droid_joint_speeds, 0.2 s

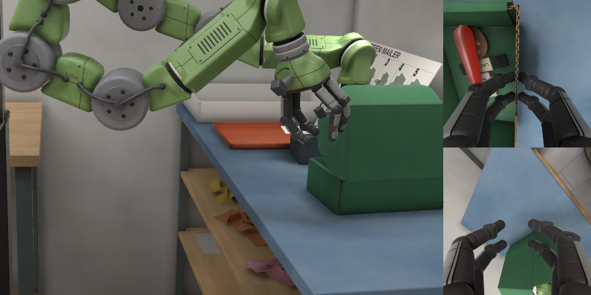R joints 7 -23 80 76 56 -139 -93, 528 -241 214, 42 0 -91, -69 64 -32, 35, tips 18 -26 146, 18 25 147, -18 25 146, -18 -26 147. L joints -8 57 4 30 152 108 72, 693 77 54, 2 -12 -99, -14 98 -12, 0, tips 19 8 147, 18 -9 147, -18 -9 147, -18 9 147. Torso joints 740. Base. Camera 162 -1470 531, 15 95 -27, 99 -14 5

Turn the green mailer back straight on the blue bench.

[0.00, 0.00, 0.00, -0.01, 0.00, 0.00, 0.00, 0.72, 0.000, 0.000, 0.000, 0.000, 0.000, 0.000, 0.000, 0.000, 0.000, 0.000, 0.000, 0.000, -0.01, -0.15, 0.11, 0.12, -0.06, 0.11, 0.03, 1.00, 0.000, -0.041, -0.030, 0.000, 0.066, -0.043, 0.000, 0.065, -0.043, 0.000, -0.091, -0.043, 0.000, 0.000, 0.000, 0.00]
